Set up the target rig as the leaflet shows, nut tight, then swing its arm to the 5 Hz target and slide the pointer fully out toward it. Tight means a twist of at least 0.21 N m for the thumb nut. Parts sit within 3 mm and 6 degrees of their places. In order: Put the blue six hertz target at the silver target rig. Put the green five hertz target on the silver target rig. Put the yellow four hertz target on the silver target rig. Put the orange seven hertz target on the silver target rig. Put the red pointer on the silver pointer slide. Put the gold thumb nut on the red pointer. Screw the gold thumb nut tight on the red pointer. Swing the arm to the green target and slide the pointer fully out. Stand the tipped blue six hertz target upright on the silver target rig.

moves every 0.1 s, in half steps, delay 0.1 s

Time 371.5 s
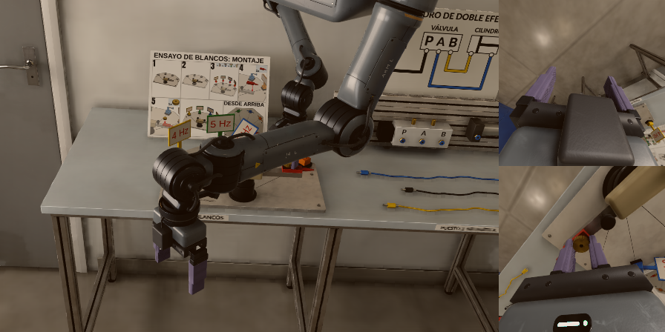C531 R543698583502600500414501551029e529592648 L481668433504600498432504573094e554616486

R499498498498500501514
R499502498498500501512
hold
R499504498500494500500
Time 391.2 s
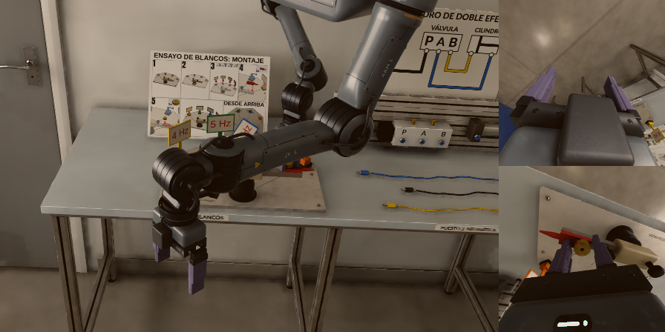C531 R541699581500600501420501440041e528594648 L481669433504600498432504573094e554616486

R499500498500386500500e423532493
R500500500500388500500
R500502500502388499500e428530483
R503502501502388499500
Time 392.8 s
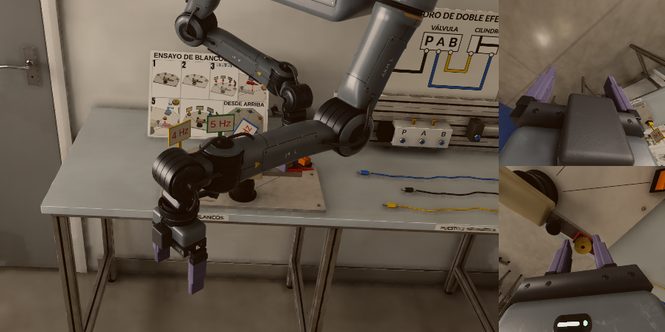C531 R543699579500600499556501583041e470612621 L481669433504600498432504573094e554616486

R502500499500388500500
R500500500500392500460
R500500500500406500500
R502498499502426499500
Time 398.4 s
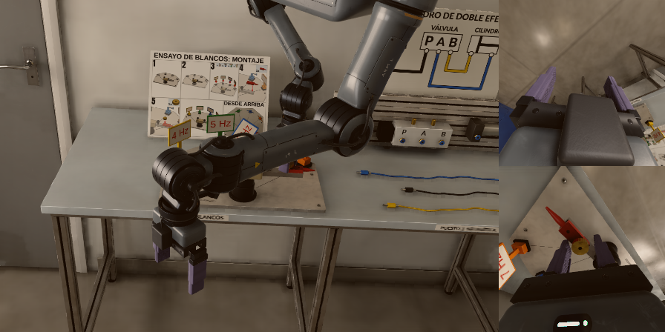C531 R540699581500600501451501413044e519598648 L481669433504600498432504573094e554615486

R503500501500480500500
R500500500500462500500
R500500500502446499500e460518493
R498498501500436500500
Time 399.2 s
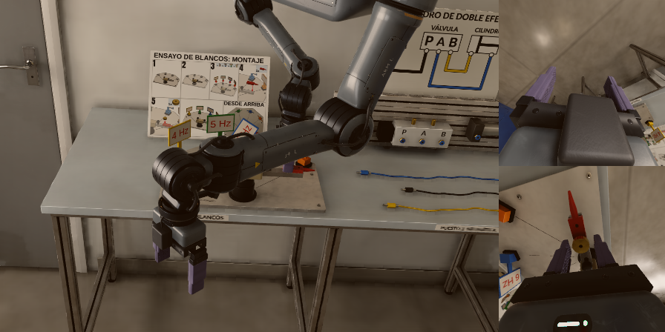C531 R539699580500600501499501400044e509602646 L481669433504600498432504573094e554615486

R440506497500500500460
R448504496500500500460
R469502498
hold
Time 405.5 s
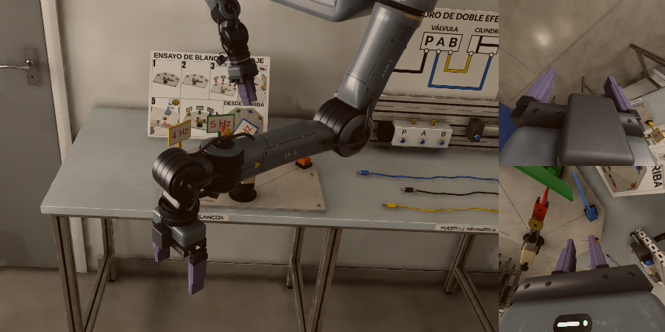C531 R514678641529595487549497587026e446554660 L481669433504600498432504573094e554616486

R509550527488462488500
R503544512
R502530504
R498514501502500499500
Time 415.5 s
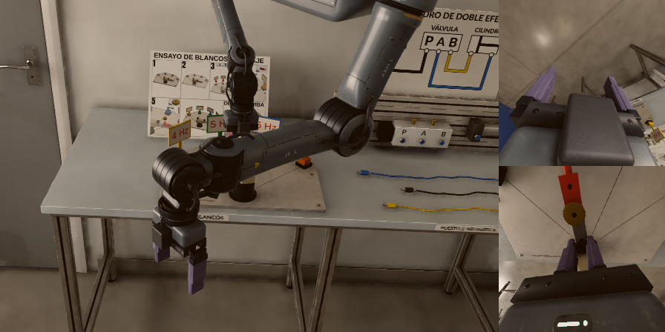C531 R507700596499600500597501525021e479586661 L481669433504600498432504573094e554616486

R534502499500554500500
R538502497500560500500
R539502494500558500500
R532502493497548499500
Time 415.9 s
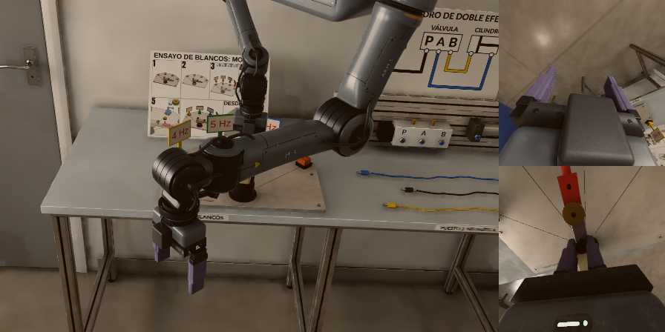C531 R513700595499600500599501484021e489587661 L481669433504600498432504573094e554616486

R524502494497532499500
R506502499500504500500
R489502505502474499500
R473502507499452498500
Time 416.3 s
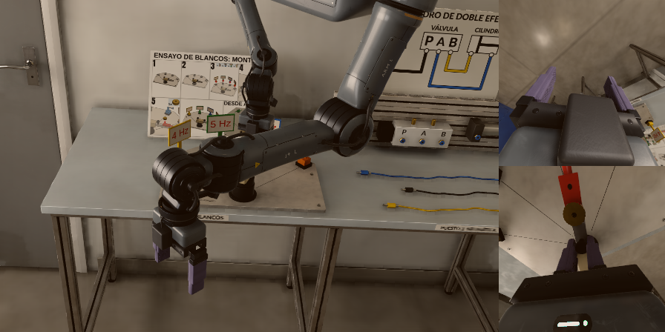C531 R516700595499600500595501469021e496588661 L481669433504600498432504573094e554616486

R462504507499440498500
R458504503500438500500
R459502500501442502500
R466502501501456502500
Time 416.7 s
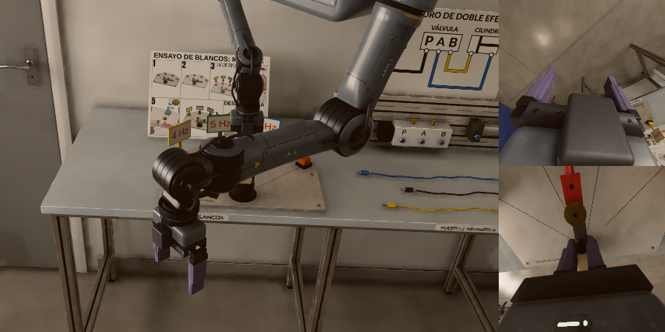C531 R509700595500600499599500513021e485587661 L481669433504600498432504573094e554616486

R473502509501470502500
R475502528501484502500
R476502547
R479502552
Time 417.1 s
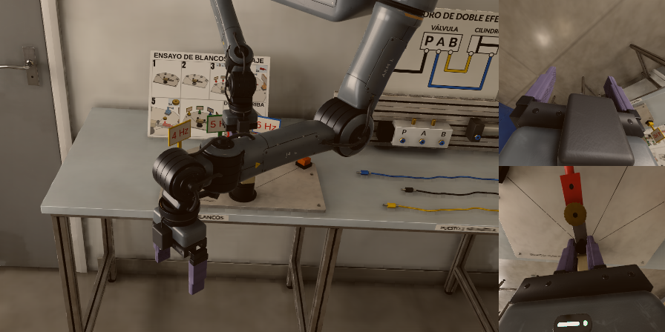C531 R505700599500600499595500532021e477585661 L481669433504600498432504573094e554616486

R481502547
R483502537
R485502530
R490502517
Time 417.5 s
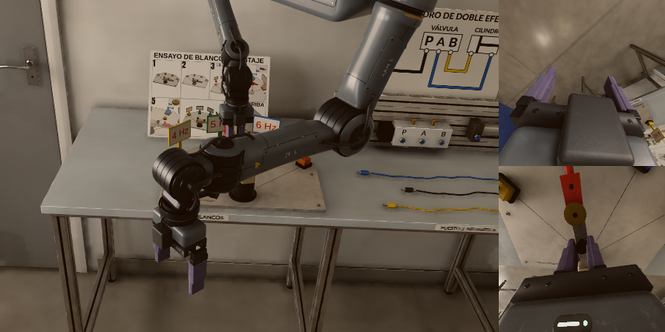C531 R502700608500600499595501532021e473579664 L481669433504600498432504573094e554616486

R492502508
hold
hold
R493502503501500502500
R491502504501498502500
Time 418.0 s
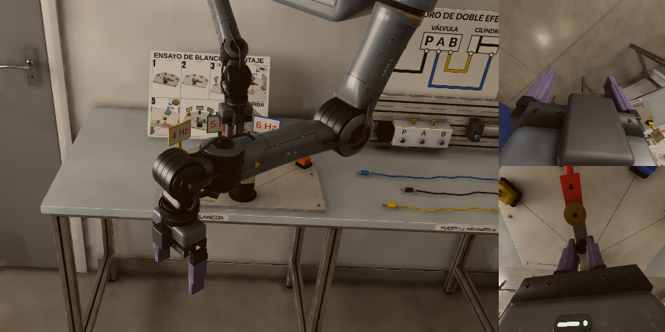C531 R502700609500600499595501532021e473578664 L481669433504600498432504573094e554616486

hold
hold
hold
R494502502500500500525
hold
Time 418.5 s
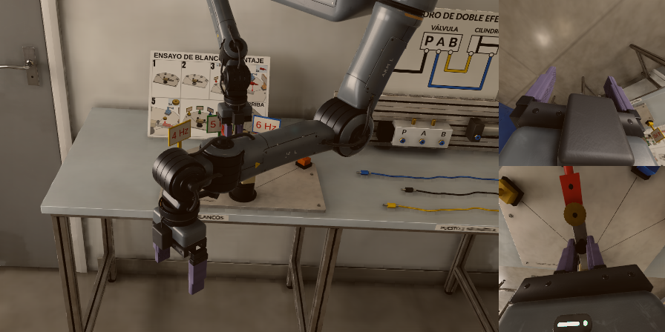C531 R501700609500600499594501533021e472578664 L481669433504600498432504573094e554616486

hold
hold
hold
hold
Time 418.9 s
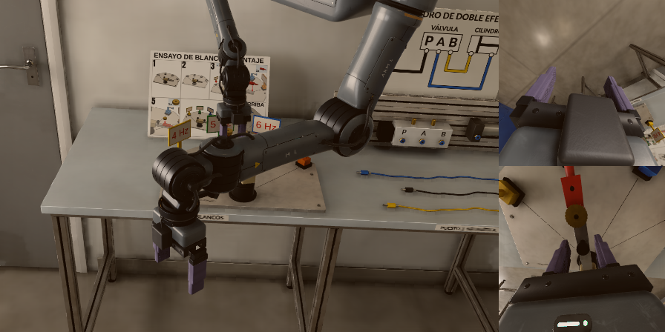C531 R501700609500600499594501533046e472578664 L481669433504600498432504573094e554616486

R501488502
R501470502
R500448500
R500426496
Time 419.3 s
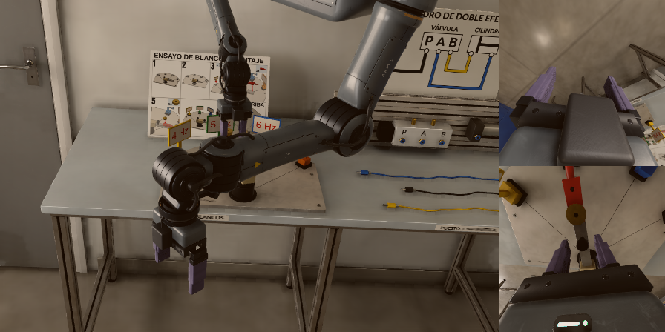C531 R501695609500600499594501533046e470576665 L481669433504600498432504573094e554616486

R502416488
R504416479
R509426475
R508446479
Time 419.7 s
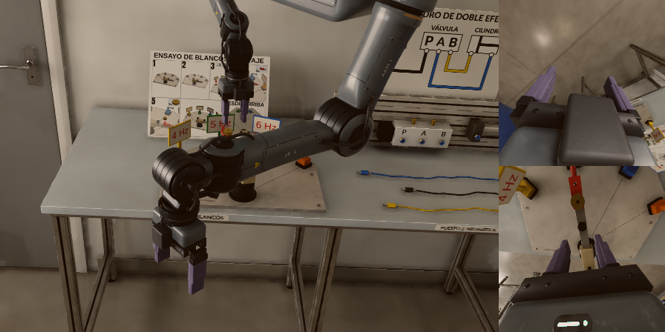C531 R501677606500600499594501533046e464567666 L481669433504600498432504573094e554616486

R505468487
hold
hold
R500500500
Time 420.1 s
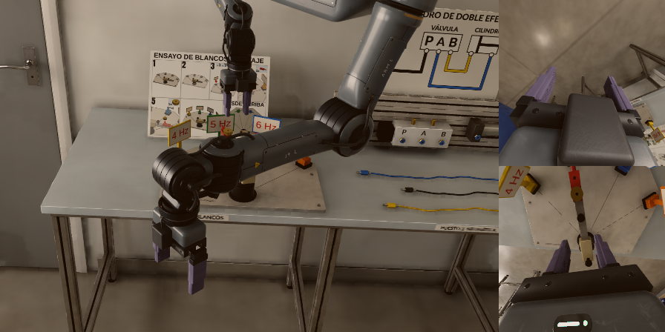C531 R502671603500600499594501533046e463565667 L481669433504600498432504573094e554616486

hold
hold
hold
hold
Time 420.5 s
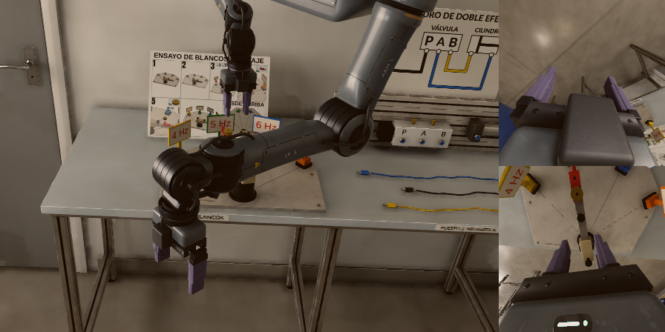C531 R502671603500600499594501533046e463565667 L481669433504600498432504573094e554616486

hold
hold
hold
hold
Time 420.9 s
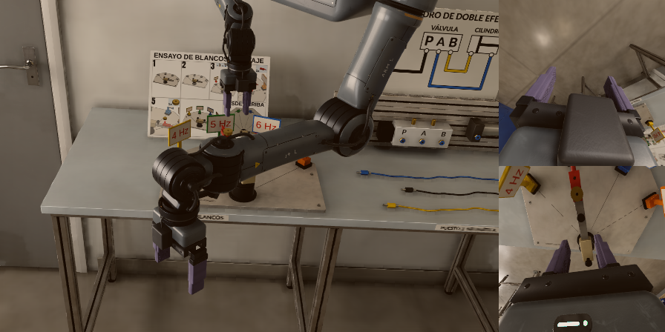C531 R502671603500600499594501533046e463565667 L481669433504600498432504573094e554616486

done
